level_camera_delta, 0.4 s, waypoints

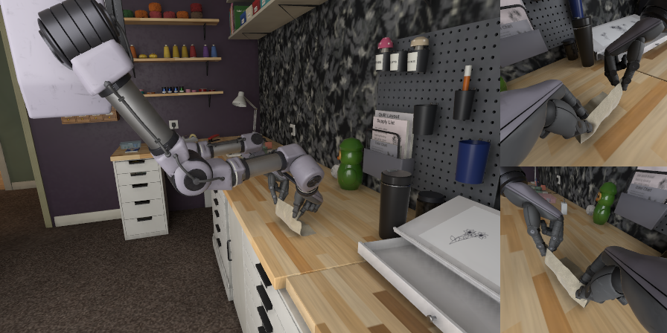R 138 410 922, -33 92 22, 63 4 78, 0, tips 14 40 126, 21 51 126, 5 49 126, -12 41 59, -27 39 53. L 88 409 1036, -5 92 -39, -100 -4 5, 0, tips 15 -39 126, 21 -51 126, 5 -48 126, -12 -41 59, -27 -39 53. Base. Camera 495, -1 26 97, 100 4 0

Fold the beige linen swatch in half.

R501505500498501502500t502512496i499493497m500495498r500500500l500500501 L500506500500500502500t501489497i499506498m500504498r500500500l500500501
